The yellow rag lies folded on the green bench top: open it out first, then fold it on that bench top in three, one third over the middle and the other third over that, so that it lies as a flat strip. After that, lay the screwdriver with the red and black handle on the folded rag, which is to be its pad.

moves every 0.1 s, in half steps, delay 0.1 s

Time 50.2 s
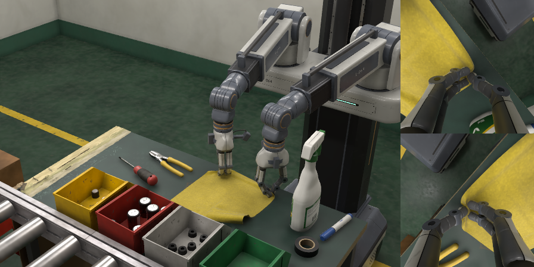C530 R517744612501600498518498402000t500493643i512508645m488508645e528678635 L551744585498600499598502517000t500509647i512497647m488497648e570678602

R500484500i500496499m500497499 L500484500
Rt500504499
hold
hold
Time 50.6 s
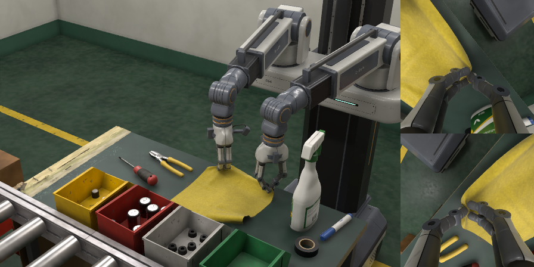C530 R517739611501600498518498402000t500493644i512508645m488507645e528675635 L550740585498600499598502517000t500509647i512497647m488497648e569675602

Ri500496499m500496499
R498496499500506496500t500504498 L501496498504494500500
R492490493501518487500 L499490495510482499500
R488486488501528479500t500505498i500495498m500496499 L495486492514472499500
R488486488503530476500 L495486492516470500500
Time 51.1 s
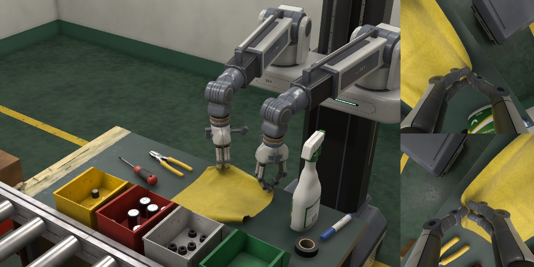C530 R516738610506600498510498400000t500493644i512507646m488507645e525675634 L550739584498600503597501525000t500509647i512497646m488497648e569674600

R490486489503530476500 L496486491516470500500
R488486488503532476500 L496486491517470499500
R488486488504532477500 L496486491515468498500
R490488489507532481500 L495488492515468495500
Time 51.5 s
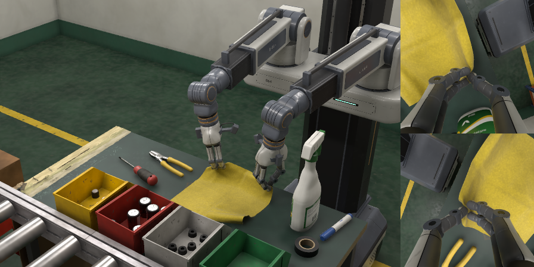C530 R514736608523597497487500401000t500493644i512507645m488507645e515674631 L549736582497599515589496546000t500509646i512497646m488497648e568673592

R492490490510532483500 L495490492514468492500
R492494490513534487500 L495492490512466491500
R491496488518534490500m500496499 L495494490512466488500
R493496489520532491500 L493496491511466486500
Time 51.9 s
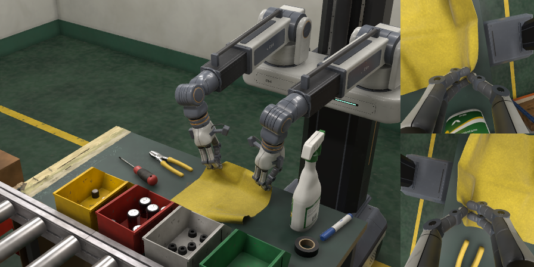C530 R512734605533594498464511407000t500493644i512507645m488507645e507674628 L548735580498597523575486565000t500508646i512497646m488497648e566672586

R493496489521530492500 L492498490509468485500
R493496491522530495500t500505498 L492498490508468484500
R493498491524532496500 L495498490508468484500
R493498491522532495500m500496498 L495498490509468482500
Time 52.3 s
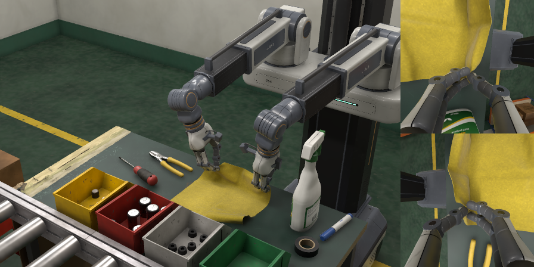C530 R511734603538592505446527420000t500493644i512507645m488506646e502675622 L546734578503595530556474579000t500508646i512497646m488497648e561673580

R493498489522530495500 L493498489509468482500
R492498490523530497500 L492498490508468484500
R492500490523530497500i500495499 L493500491508468484500
R493502491523532497500 L493502491506468483500
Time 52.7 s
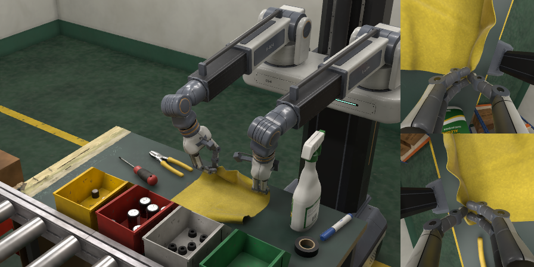C530 R509734601543590511431540439000t500493644i512507645m488506645e498676616 L544734576507593536532463587000t500508646i512497646m488497648e557674573

R493502489524532498500 L493502489504468481500
R493502489523530500500t500506497 L493504489504468481500
R493506489522530502500 L493506489501470482500
R493508489523530504500m500496499 L493508489500470481500
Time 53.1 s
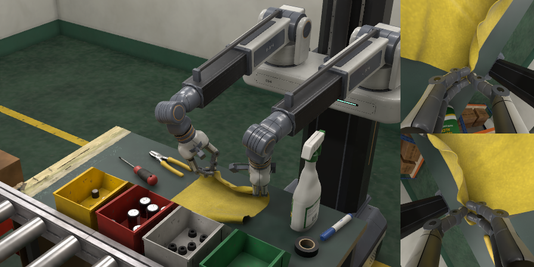C530 R508735599546587516421549464000t500493644i512506646m488506645e494678610 L543736574510590542506457590000t500508646i512497646m488497648e553677568

R493510489524530507500 L493510489496470479500
R493512489525528508500 L493512489496470479500
R494514487525528508500 L490512489496470479500
R492514486524528510500 L490512489495470478500
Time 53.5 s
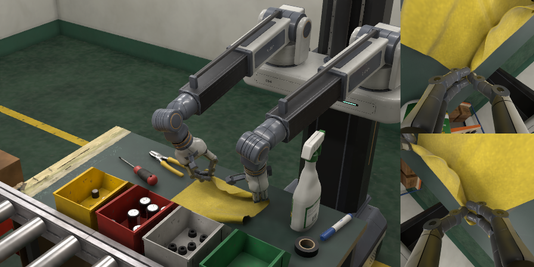C530 R506738596546586522413549490000t500493644i512506646m488506646e492681605 L541738571515589543481460590000t500508646i512497646m488497648e549680564

R491512488523528509500 L490512489495470478500
R491512488523530509500 L491514488495470478500
R495510490519524507500m500495498 L493510491496476484500
L498504496
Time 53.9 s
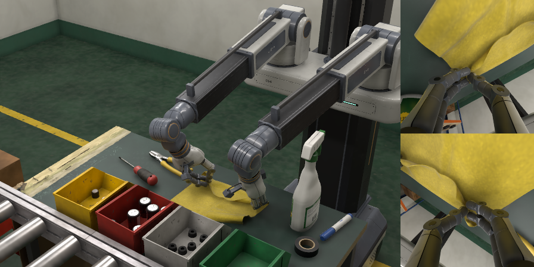C530 R504741593546585526411543516000t500493644i512506646m488506646e490685599 L539742569520588543456468584000t500508646i512497646m488497648e544683561

hold
Ri500495498
hold
hold
R501496503489494507500t500506498i500496498m500496498 L501496503490506505500i500506497m500509495
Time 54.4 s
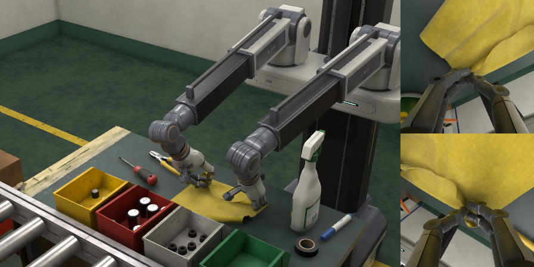C530 R504742593546585527411542519000t500493644i512506646m488506646e489686597 L539742568520588544454469583000t500508646i512497646m488497648e543684560

R502498504479488515500t500501499i500500499m500501499 L501496503480512514500t500495497i500500499m500502497
R504496505473484521500t500494500i500507500m500507500 L502496504475514518500t500504499i500491500m500492499
R503498502471484520500t500490501i500510501m500510501 L502498504475516518500t500509499i500487500m500487499
R503498502471484520500t500489502i500510501m500510501 L502500504474516517500t500511500i500487501m500487500
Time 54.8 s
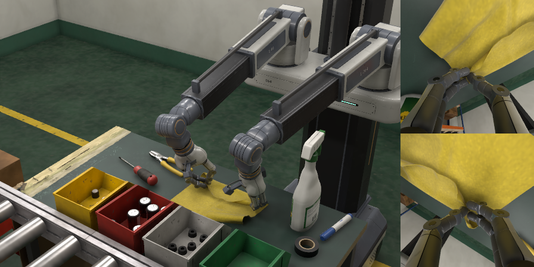C530 R504742593536591520407535509000t500492644i512507646m488507645e495683602 L539742568516593533461475589000t500508646i512495646m488495647e546681567

R503498502473484518500t500493501i500506501m500506501 L502498504474516517500t500508500m500491500
R504498505473484518500 L502498504475516518500t500503500i500496500m500496500
R500500504473486518500 L503498502476516516500i500499500m500499500
R492500502475488518500 L505500491477514514500
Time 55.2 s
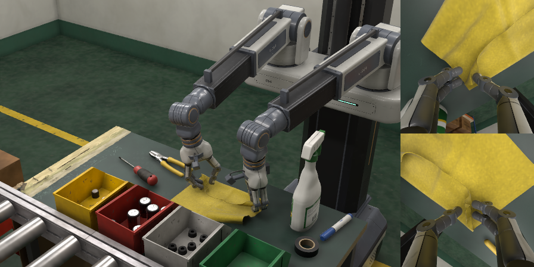C530 R504742593523597504403523492017t500482645i512516647m488516646e503679612 L539742568507599514474488596018t500518645i512483647m488483647e552678578

R479498499479490515500 L507500481481510512500
R467498497488494509500t500501500 L508500467489506507500
R461500495 L509498461
R457500493 L508498456499500502500
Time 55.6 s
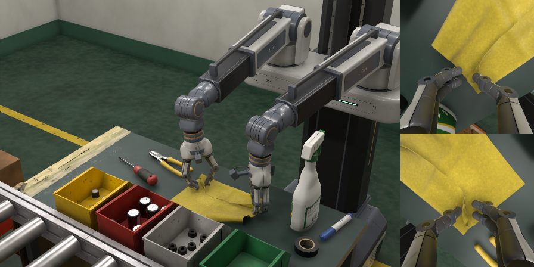C530 R500742593513599491402511482017t500482645i512516647m488516647e505679619 L540743564499600501482499598018t500518645i512483647m488483647e557678582

R457496493 L509496459
R461484495 L509484461
R466470494t500495500i500505500m500504500 L505470468t500504500i500496500m500496500
R478454489501500503500t500492500i500508500m500507500 L495454478t500507500i500493500m500493500
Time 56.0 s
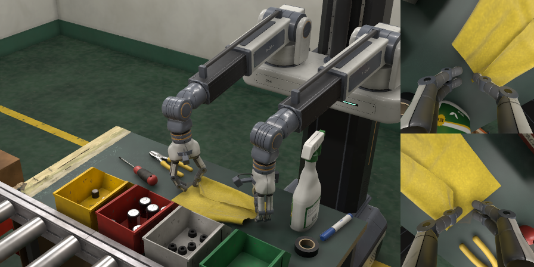C530 R491742591513599491402511482017t500483645i512516647m488516647e497678617 L541742556499600501482499598018t500518645i512483647m488483647e559677574

R492446479504500509500i500507500m500507500 L479446488498500499500
R502452454510500518500 L447452491497500498500
R503464437515500525500 L425466492495500497500
R504482451512500519500 L442482495
